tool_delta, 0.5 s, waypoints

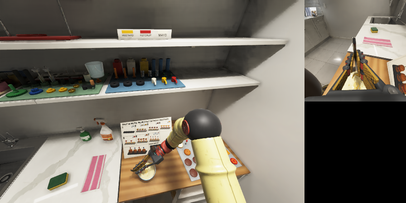R -92 737 286, -80 42 -42, -46 0 89, 9. Base. Camera 866, 0 57 82, 100 0 0

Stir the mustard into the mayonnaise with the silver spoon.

R485486466500500500491 B500500500
